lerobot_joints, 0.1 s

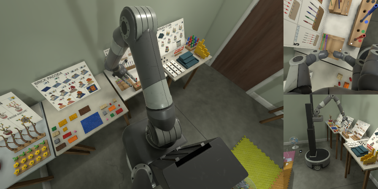R joints 6 40 19 111 117 -38 59, 653 3 951, 33 -29 -90, -90 -39 -21, 12, tips 0 -19 158, 30 123 158, 0 17 160, -30 119 162. Torso joints 854. Base. Head -25 60. Camera 1 128 1707, 45 -21 -87, -42 -91 0
{"j1.pos": 6.0, "j2.pos": 40.3, "j3.pos": 18.6, "j4.pos": 110.7, "j5.pos": 117.3, "j6.pos": -37.7, "j7.pos": 59.4, "grip.pos": 8, "thumb_x.pos": 0.0, "thumb_y.pos": -19.2, "thumb_z.pos": 157.9, "index_x.pos": 30.3, "index_y.pos": 123.3, "index_z.pos": 158.4, "middle_x.pos": 0.0, "middle_y.pos": 16.6, "middle_z.pos": 160.2, "ring_x.pos": -30.3, "ring_y.pos": 118.7, "ring_z.pos": 162.2, "t1.pos": 854.3, "forward.pos": 0.0, "left.pos": 0.0, "turn_left.pos": 0.0, "pan.pos": -25.0, "tilt.pos": 59.9}

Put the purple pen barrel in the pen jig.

{"j1.pos": 13.1, "j2.pos": 44.8, "j3.pos": 25.0, "j4.pos": 103.3, "j5.pos": 131.1, "j6.pos": -40.5, "j7.pos": 46.4, "grip.pos": 8, "thumb_x.pos": 0.0, "thumb_y.pos": -19.0, "thumb_z.pos": 157.9, "index_x.pos": 30.3, "index_y.pos": 125.2, "index_z.pos": 156.7, "middle_x.pos": 0.0, "middle_y.pos": 16.8, "middle_z.pos": 160.4, "ring_x.pos": -30.3, "ring_y.pos": 124.2, "ring_z.pos": 156.6, "t1.pos": 854.3, "forward.pos": 0.0, "left.pos": 0.0, "turn_left.pos": 0.0, "pan.pos": -25.0, "tilt.pos": 59.9}
